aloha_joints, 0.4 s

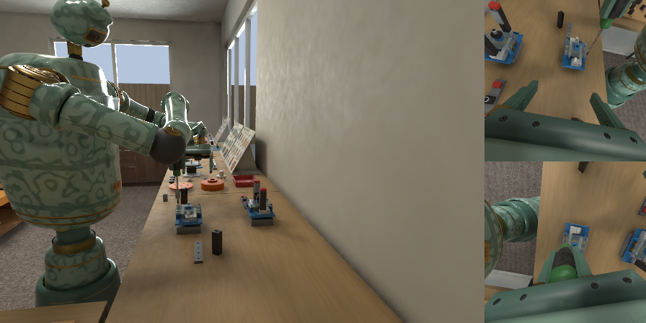R joints 71 2 -73 106 124 -139 -146, 335 62 997, -3 5 -100, 89 45 0, 29. L joints 45 71 -56 109 132 -69 -51, 397 242 940, 0 -71 -71, -100 0 0, 100. Torso joints 353. Base. Camera 455 -958 1216, 11 97 -20, 99 -11 1
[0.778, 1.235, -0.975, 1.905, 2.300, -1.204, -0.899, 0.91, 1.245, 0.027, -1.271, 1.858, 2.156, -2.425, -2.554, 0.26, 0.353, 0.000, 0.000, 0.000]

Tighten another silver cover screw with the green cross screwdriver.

[0.777, 1.233, -0.976, 1.902, 2.299, -1.203, -0.901, 0.91, 1.272, 0.046, -1.326, 1.862, 2.080, -2.312, -2.201, 0.00, 0.354, 0.000, 0.000, 0.000]
